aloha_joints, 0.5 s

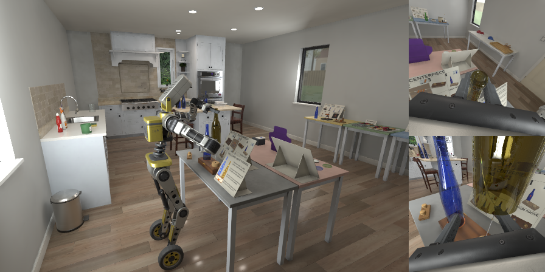R joints 59 59 -104 131 -37 -37 -97, 400 -63 220, 71 66 -26, 71 -66 26, 78. L joints 81 13 -54 121 38 -85 -129, 435 -85 516, 72 -60 -34, -64 -77 0, 28. Torso joints 449. Base. Camera -366 -1578 777, 40 88 -26, 91 -42 0
[1.405, 0.223, -0.944, 2.120, 0.670, -1.476, -2.248, 0.26, 1.037, 1.023, -1.807, 2.295, -0.646, -0.639, -1.699, 0.71, 0.449, 0.000, 0.000, 0.000]

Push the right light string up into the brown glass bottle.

[1.412, 0.220, -0.940, 2.119, 0.675, -1.481, -2.247, 0.01, 1.095, 1.066, -1.856, 2.301, -0.625, -0.573, -1.810, 0.71, 0.449, 0.000, 0.000, 0.000]
